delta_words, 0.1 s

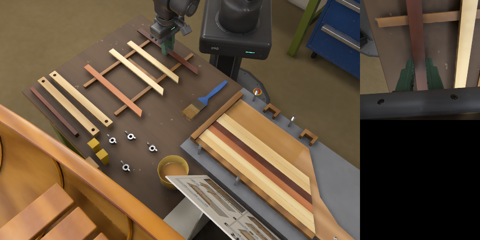R -27 821 792, 0 100 0, -69 0 -72, 18. Base. Camera 846, 2 85 53, 100 -2 0

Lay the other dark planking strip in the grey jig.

R right 0 close 18 B500500500
